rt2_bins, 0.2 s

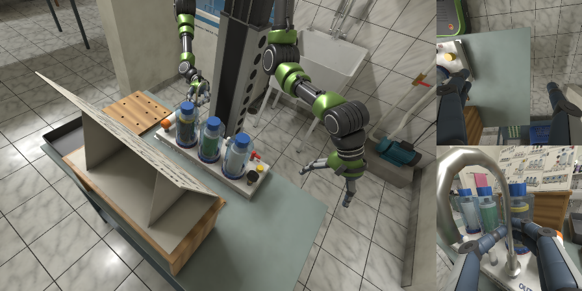R 366 158 163, 78 62 -4, 62 -78 1, 2, tips 0 -10 144, 12 9 146, -12 9 146. L 375 724 208, 0 -1 -100, 11 99 -1, 126, tips 0 75 145, 12 -73 147, -12 -73 147. Base. Camera 888 656 750, -54 -36 -76, -66 74 12

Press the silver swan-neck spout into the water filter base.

0 128 128 127 128 128 128 255 128 128 128 128 128 127 128 127 128 128 128 128 128 128 128 0 128 128 128 128 128 128 128 128 128 128 128 128
